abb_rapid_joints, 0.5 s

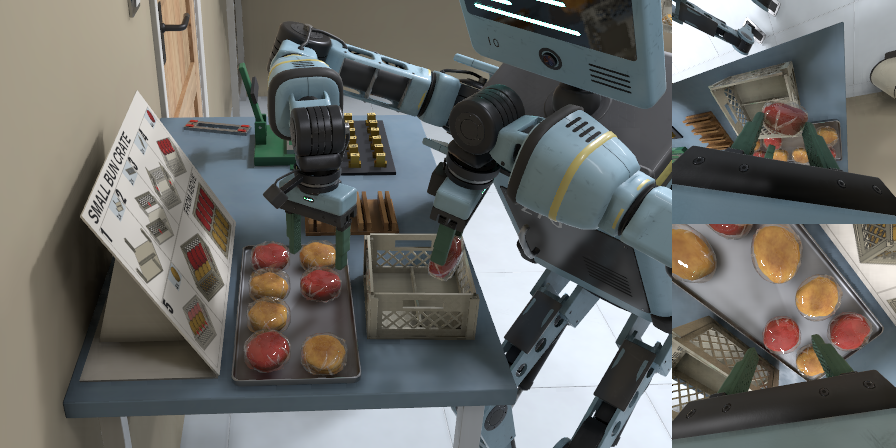R joints 149 41 -105 105 -71 87 44, 500 -189 79, 0 0 -100, 30 -95 0, 75. L joints 142 23 -79 102 -66 90 17, 435 16 170, -4 -23 -97, 92 37 -12, 54. Torso joints 303. Base. Camera 1172 625 756, -57 -65 -51, -76 65 1
T_ROB_R: MoveAbsJ [148.6,40.7,-104.9,105.4,-71.4,86.8,44.3], vmax, fine, tool0;
T_ROB_R: g_MoveTo 74.8;
T_ROB_L: MoveAbsJ [141.9,23.1,-79.1,102.5,-65.6,90.1,16.6], vmax, fine, tool0;
T_ROB_L: g_MoveTo 54.1;
Set_torso [302.9];
Set_base [0.0,0.0,0.0];

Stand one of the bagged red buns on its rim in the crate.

T_ROB_R: MoveAbsJ [148.6,40.6,-105.0,105.6,-71.5,86.7,44.4], vmax, fine, tool0;
T_ROB_L: MoveAbsJ [141.6,10.4,-78.1,93.4,-74.1,97.0,-30.4], vmax, fine, tool0;
T_ROB_L: g_MoveTo 51.2;
Set_base [-0.1,-0.1,0.0];
